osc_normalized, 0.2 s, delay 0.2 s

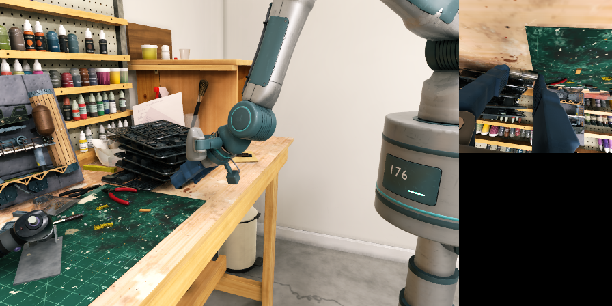R 666 -226 49, 47 -61 -64, 84 52 13, 47. Camera 853 500 316, -39 -88 -26, -91 40 0

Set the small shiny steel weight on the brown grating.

[-0.258, -0.017, 0.028, 0.049, 0.032, 0.088, 0.12]
